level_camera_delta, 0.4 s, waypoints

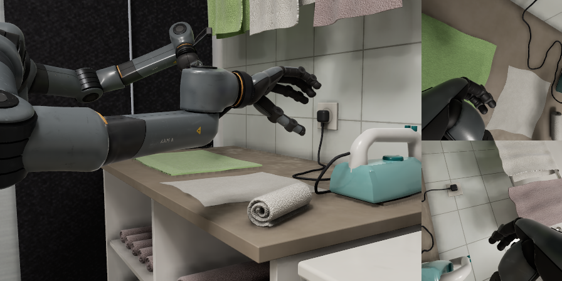R 175 28 790, 85 51 10, 29 -62 73, 81, tips 17 -2 123, 28 96 125, 6 95 125, -17 96 121. L -34 -41 1182, 6 32 -94, -26 -91 -33, 60, tips 17 -8 124, 27 -85 125, 6 -86 125, -16 -85 121. Camera 1072, 0 10 99, 100 1 0

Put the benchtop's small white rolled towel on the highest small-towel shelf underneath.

R492516481491478486499t499501500i500500500m500500500r500500500 L498502498472483513501t500500500i500500500m500500500r500500500
